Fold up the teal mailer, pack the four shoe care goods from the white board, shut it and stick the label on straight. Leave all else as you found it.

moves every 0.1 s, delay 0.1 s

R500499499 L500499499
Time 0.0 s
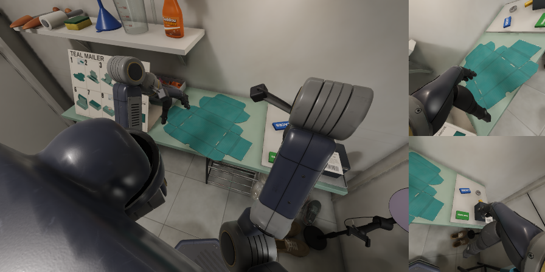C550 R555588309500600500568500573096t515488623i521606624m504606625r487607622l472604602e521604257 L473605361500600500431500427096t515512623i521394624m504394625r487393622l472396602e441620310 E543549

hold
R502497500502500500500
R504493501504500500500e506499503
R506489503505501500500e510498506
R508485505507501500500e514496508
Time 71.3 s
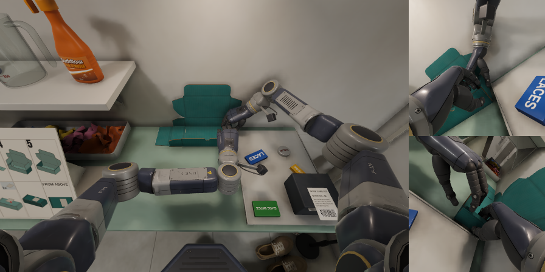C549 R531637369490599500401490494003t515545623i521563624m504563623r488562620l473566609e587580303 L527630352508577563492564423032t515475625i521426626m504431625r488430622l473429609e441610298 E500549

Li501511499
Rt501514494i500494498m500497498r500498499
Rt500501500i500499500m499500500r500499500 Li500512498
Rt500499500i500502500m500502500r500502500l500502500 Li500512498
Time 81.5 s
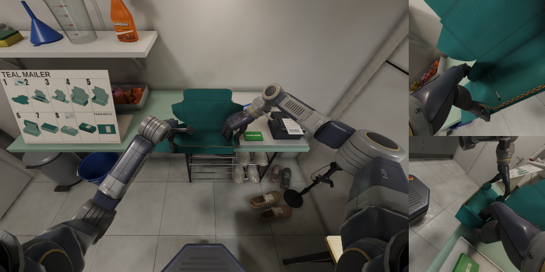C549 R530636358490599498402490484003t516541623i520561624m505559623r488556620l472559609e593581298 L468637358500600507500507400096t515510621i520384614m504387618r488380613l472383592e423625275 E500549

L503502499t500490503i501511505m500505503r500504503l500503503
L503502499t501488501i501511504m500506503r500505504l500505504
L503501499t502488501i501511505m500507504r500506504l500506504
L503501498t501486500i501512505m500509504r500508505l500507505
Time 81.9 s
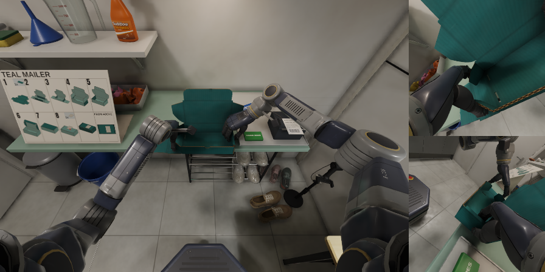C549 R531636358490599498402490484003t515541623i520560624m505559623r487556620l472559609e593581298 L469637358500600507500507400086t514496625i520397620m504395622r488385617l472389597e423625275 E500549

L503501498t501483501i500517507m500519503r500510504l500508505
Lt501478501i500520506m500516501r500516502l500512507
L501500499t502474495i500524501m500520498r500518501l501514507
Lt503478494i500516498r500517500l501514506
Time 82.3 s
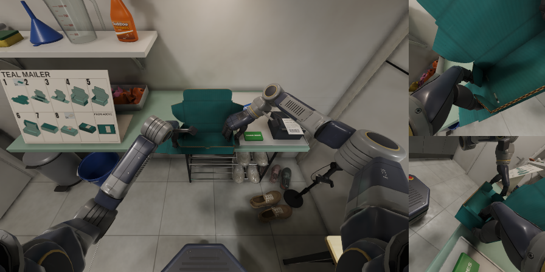C549 R530636358490599498402490484003t515541623i520560624m505559623r487556620l472559609e593581298 L470638358500600507500507400048t514477626i520415628m504413625r488400622l472400604e423625275 E500549

Li500510497m500509499r500511500l501511504
Lt502488494i500513496m500509500r500512500l500512502
Lt500501499i501507498m500505501
Rr501496498 Lt499512503i501499500m500501501
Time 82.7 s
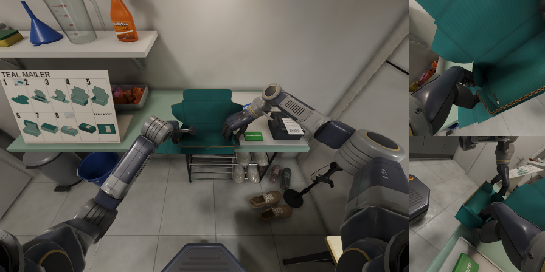C549 R530636358490599498402490484003t515541623i520560624m505559623r487556620l472559609e593581298 L470638358500600506500506400017t517459620i520430625m504425624r488415622l473414609e423625275 E500549

L501499500t499523505i501489501m500495501
Lt499520504
L500499499
hold
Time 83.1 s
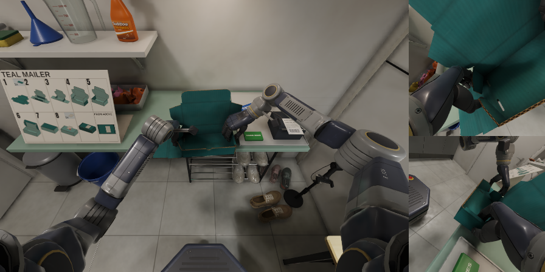C549 R530636358490599498402490484003t514541623i520559624m505559623r488558621l472559609e593581298 L470637358500600507500507400038t515477623i521425625m504423625r488421622l473419609e423625276 E500549

Li500499500
Lt501503500
Lt501497500i500505500m500511500r500513500l500515500
Lm500513500r500517500l500516500
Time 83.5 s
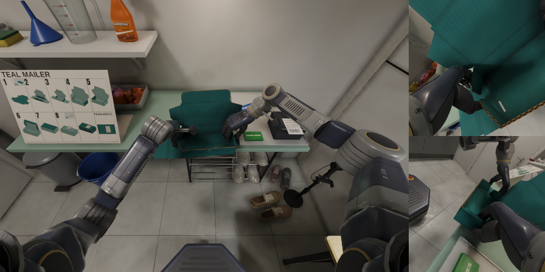C549 R530636358490599498402490483003t514541623i520559624m505559623r488558621l472559609e593581298 L470637358500600507500507400042t514480624i521424625m504423625r488421622l473419609e423625276 E500549

L506498499500501500500
L514496500t500505500i500496500m500491500r500491500l500489499
L520496500500501500500t500506501r500485500
L524498499
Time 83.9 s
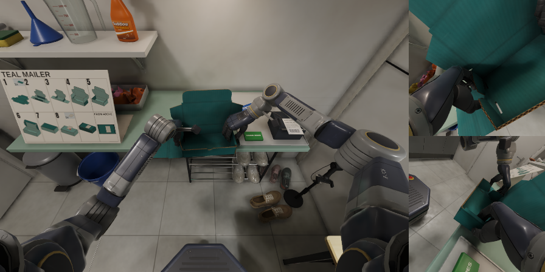C549 R531636358490600498402490484004t514540623i520559624m505559623r488557621l472559609e593581298 L472637358500600507500507400032t514478624i520428625m504433625r488434622l472432610e424624277 E500549

L526498498
Rt499527487i500483493 L525498499
L517499500
hold
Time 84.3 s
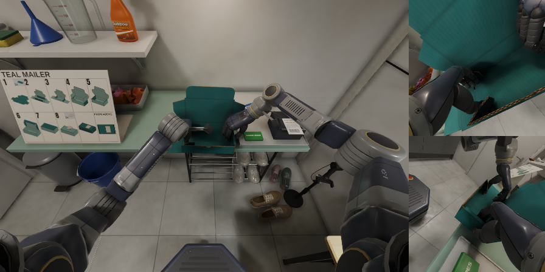C549 R531636358490599498402490484003t515540624i521559624m505558622r488556620l472559609e593581298 L482636358501600506499506400046t514483625i520423625m504422625r488421622l472419609e429622282 E500549

L501499499
hold
hold
Rt498525488i498485493m500494497 Li500499500
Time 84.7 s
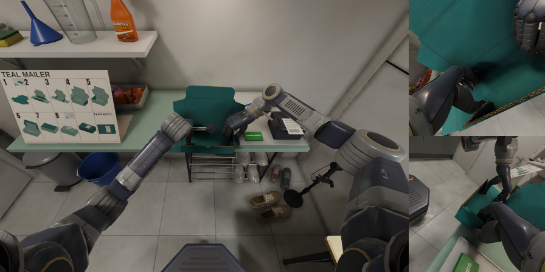C549 R530636358490599498402490484003t515540624i522560624m505558622r488555620l472559609e593581298 L484636358500600506499506400046t514483625i521423625m504422625r488421622l472419609e430622283 E500549

Rt499512496i499493498m500497499r500499500 L500500499t501503500i500497501m500497501r500499500l500498501
Rt500499500i501500500m500501500r500501500 Lt501508500i500493501m500493501r500494500l500493501
Rt500498500i501502500m500502500r500502500l500502500 Lt501512500i500489500m500489500r500490500l501493500
Rt500497500i501503500m500503500r500503500l500504500 Lt500511500i500491500m500490500r500490500l500492499
Rt499497500i500504500m500504500r500504500l500505500 Lt500510499m501491499
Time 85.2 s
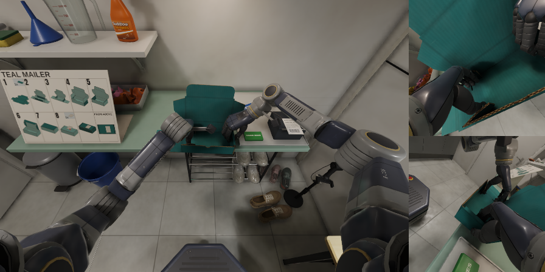C549 R530636358490599498402489484007t516538624i522561625m505559623r488556620l472559609e593581298 L484636358500600507499507400057t515489625i521416626m504417626r488415622l472413610e429622283 E500549

Rt499486500i500510500m500511501r500510501l500509500 Lt500508499i500496500m501494499l500497499
Rt499478500i499518500m500516502r500520501l500515501 Lt500507499i500498500l500499500
Rt500473500i499524500m500522502r500525501l500525500 Li500499500l500499500
Rt500480500m499519501r500519501l499520500
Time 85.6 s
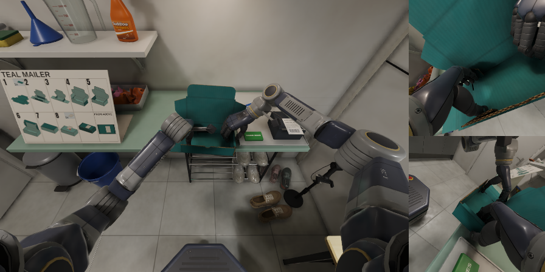C549 R530636358490599498402489484029t515526624i522571625m505569624r488567621l472569609e593581298 L484636358500600506499506400072t515497624i521409626m504410625r488409622l473408608e429622283 E500549

Rt500488500i500508500r500513500l501512499 Li500501500m500497500
hold
Rl501501500 Lm499497500
Rl500501500
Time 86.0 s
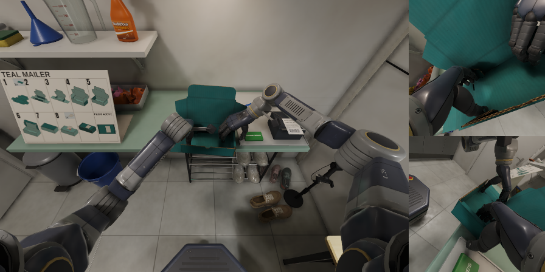C549 R530636358490599498402490484067t515506624i521588625m504588625r488588621l473589609e593581298 L484636358500600506499506400073t515497624i521410626m505410625r488409622l473408608e430622283 E500549

Lt500502500
hold
hold
R496500498501502496500
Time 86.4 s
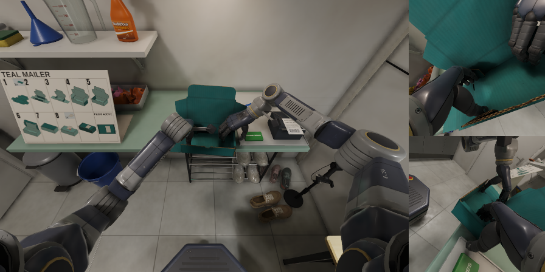C549 R530636358490599498402490484068t515505624i521588625m504588625r488589621l473590609e593581298 L484636358500600506499506400073t515498624i521410626m504409625r488409622l473408608e430622283 E500549

R492502497501505490500
R490503497502507487500 Lt500499500m500499500
R489504497502507487500 Lt500493500i500502500m500502500
R492505497501505491500 Lt500488500i500505500m500504500
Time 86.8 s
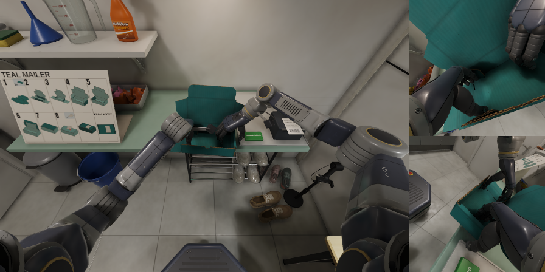C549 R528637357502600500401502490068t515505624i521588625m504588625r488589621l473590609e593578299 L484636358500600506499506400073t515497624i521410626m504409625r488409622l473408608e429622283 E500549

R496508498500502496500 Lt500489500i500505500
R499508498 Lt500496500i500502500
R501507498500500500500m500500501 Lt500502500i500498500m501500500
Rt501504501i499501501 Lt500506500
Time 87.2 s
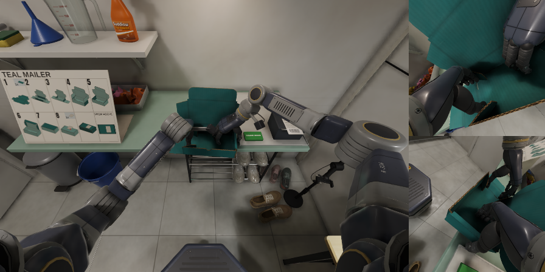C549 R526639357510599501401510495070t515503624i521587625m504588625r488589621l473590609e592576301 L484636358500600507499507400057t515486625i521416626m504412625r488409622l473408608e430622283 E500549

Rt501505501 Lt500506500i500497500m500499500
Ri499502501m500501501 Lt500506500i500497500m500499500
Rt501506500
Lt500504500m500499500
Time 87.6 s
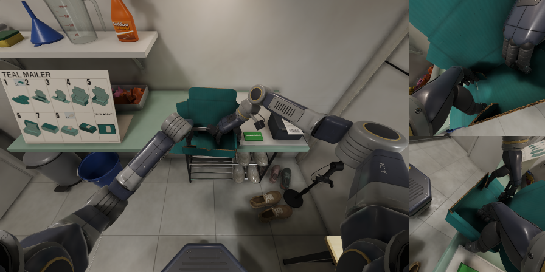C549 R526638357510599501401510495069t514503624i521587626m504588625r488589621l473590609e592576301 L484636358500600507499507400062t515490625i520414626m504412625r488409622l473408608e430622284 E500549

Rt502506500i500503499 L500500501
Rm501501500 Li501498500
Rt502507500 Lt500502500
hold
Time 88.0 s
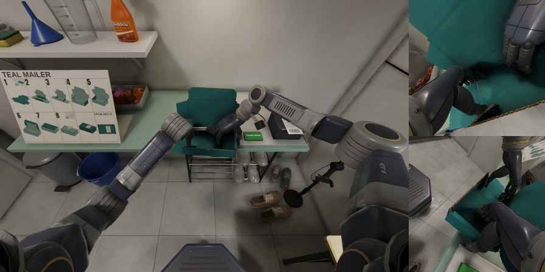C549 R526638358510600501401510495070t514503624i521588626m504588625r488589621l473590609e592576301 L484636359500600507499507400067t515493625i520413626m504411625r488409622l473408608e430622284 E500549

Rt502508500i499501500
hold
Rm500500501 L501501499501501500500
Rt502509501 L505504499501505500500
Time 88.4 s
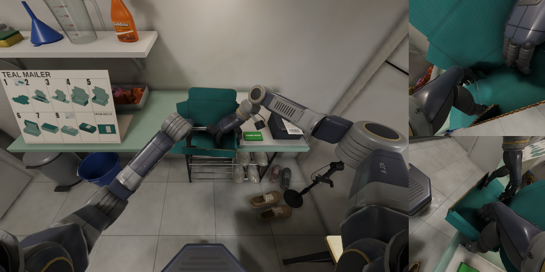C549 R526638358510599501401510495070t515504624i521589625m504589625r488589621l473590609e592576301 L484636359500600506499506400068t515494625i521412626m504411625r488409622l473408608e430622284 E500549

L508507499500507500500
Rt500500501 L507506497500505500500e497499500
Rt499497500i500501501 L504503495500503500500e497500499
Rt499496500 L501501494
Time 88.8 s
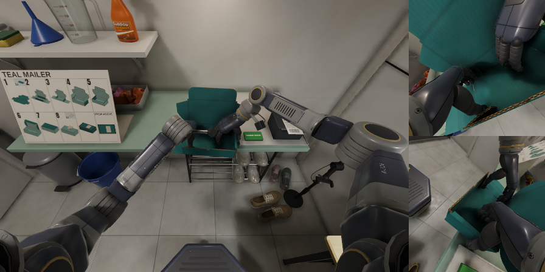C549 R526639357509600501401509495063t516510625i521588625m504588625r488589621l473590609e592576300 L487638358501600507492507401068t515494625i521411626m504411625r488409622l473408608e429622283 E500549

L499501494
Rm500502501 Lm500499500
hold
hold
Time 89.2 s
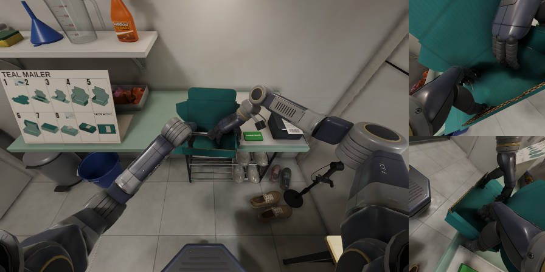C549 R526639357508600501400508495066t516506625i521588626m504588625r488589621l473590609e592576300 L487638356501600507491507401065t515491625i521411626m504411625r488409622l473408608e428623282 E500549

L497482497t500497499i500506499m500505500r500505500l500504501
Ri500502500 L494464496500501500500t500485498i499512499m500508500
L489459494503503499500t502471495i499518498m500511499
Rm500502501 L484466492507506499500t502472495i499515499m500509499
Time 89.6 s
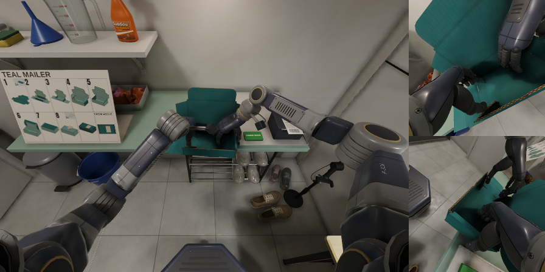C549 R526638357508600500400508495066t516506625i521588626m504588625r488589621l473590609e592576300 L486631355501600507490507401056t515487624i521417625m504415625r488413622l473413610e428621284 E500549

L478478489510508498500t500512501i500494501m500498501r500502500l499499499
Ri499502499m499502501 L474491487513510497500t498525503i501486501m500493501r500500499l499496499e481519460
L472498487514511497500e486523448
L472501487514512496500r500499500
